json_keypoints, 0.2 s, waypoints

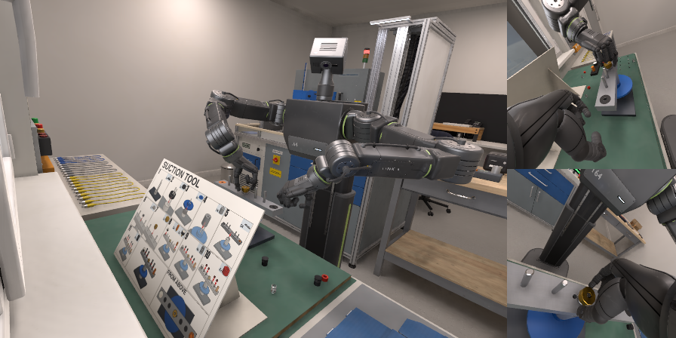R 441 6 976, 0 0 -100, -92 39 1, 21, tips 12 16 105, 13 62 105, 5 37 62, -8 34 55, -17 33 50. L 440 211 982, -21 -15 -96, -57 82 0, 17, tips 14 -19 90, 14 -60 92, 5 -37 62, -8 -34 55, -18 -33 50. Base. Camera 992 625 1273, -66 -70 -27, -74 66 8
{"right": {"points": [441.7, 5.1, 1095.6, 460.1, -2.4, 975.5, 422.1, 13.6, 975.7], "thumb": [12.0, 15.8, 104.5], "index": [12.5, 62.5, 105.5], "middle": [5.1, 36.9, 62.5], "ring": [-7.9, 34.0, 55.3], "little": [-17.5, 32.6, 49.7]}, "left": {"points": [465.9, 229.6, 1097.7, 429.8, 226.1, 981.8, 450.9, 196.0, 982.0], "thumb": [14.1, -19.0, 90.5], "index": [13.9, -60.1, 91.6], "middle": [5.4, -36.6, 61.9], "ring": [-8.3, -33.9, 55.1], "little": [-17.6, -33.0, 50.0]}, "base": [0.0, 0.0, 0.000]}

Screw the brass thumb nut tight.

{"right": {"points": [441.9, 5.6, 1095.1, 450.6, 1.9, 975.1, 432.2, 9.7, 975.2], "thumb": [13.6, 29.3, 102.8], "index": [14.4, 47.0, 103.0], "middle": [5.2, 36.9, 59.5], "ring": [-7.9, 34.4, 53.8], "little": [-17.4, 32.6, 47.7]}, "left": {"points": [465.7, 229.5, 1097.8, 429.7, 225.8, 982.0, 450.6, 196.1, 982.2], "thumb": [13.3, -18.5, 90.5], "middle": [5.4, -36.7, 61.5], "ring": [-8.4, -33.8, 55.0], "little": [-17.8, -33.0, 49.7]}, "base": [0.2, 0.0, -0.001]}
